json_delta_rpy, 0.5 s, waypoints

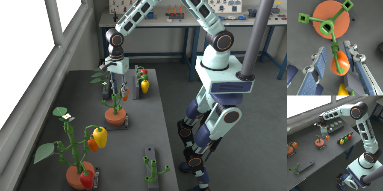R 536 122 165, -2 1 -100, 86 -50 -2, 40. Base. Camera 473 1094 821, -5 -82 -58, -100 6 0

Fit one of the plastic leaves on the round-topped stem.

{"arm": {"position": {"x": 3.2, "y": -7.7, "z": 71.0}, "rotation": {"roll": 0.0, "pitch": -0.1, "yaw": -3.3}}, "base": {"forward": 0.0, "left": 0.2, "turn_left": 0.0}}
